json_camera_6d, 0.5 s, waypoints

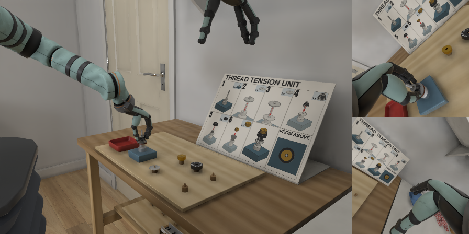R 94 -146 521, 0 97 24, 94 -9 34, 81, tips 13 -10 103, 18 89 104, 3 89 105. L -111 64 911, 1 97 24, -68 18 -71, 19, tips 13 -23 104, 20 -54 105, 6 -55 105. Base. Camera 367, -1 -97 -24
{"right": {"position": [0.094, -0.146, 0.521], "rotation": [-0.347, -0.227, 0.910, 0.938, -0.087, 0.336], "gripper": 0.081, "thumb": [0.013, -0.010, 0.103], "index": [0.018, 0.089, 0.104], "middle": [0.003, 0.089, 0.105]}, "left": {"position": [-0.111, 0.064, 0.911], "rotation": [0.734, 0.159, -0.660, -0.679, 0.183, -0.711], "gripper": 0.019, "thumb": [0.013, -0.023, 0.104], "index": [0.020, -0.054, 0.105], "middle": [0.006, -0.055, 0.105]}, "base": [0.000, 0.000, 0.000]}

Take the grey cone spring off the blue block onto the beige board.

{"right": {"position": [0.095, -0.146, 0.521], "rotation": [-0.346, -0.225, 0.911, 0.938, -0.089, 0.335], "gripper": 0.081, "thumb": [0.013, -0.010, 0.103], "index": [0.018, 0.089, 0.104], "middle": [0.003, 0.089, 0.105]}, "left": {"position": [-0.110, 0.063, 0.911], "rotation": [0.735, 0.164, -0.658, -0.678, 0.179, -0.713], "gripper": 0.000, "thumb": [0.013, -0.029, 0.104], "index": [0.019, -0.049, 0.105], "middle": [0.006, -0.049, 0.105]}, "base": [0.001, 0.000, 0.000]}
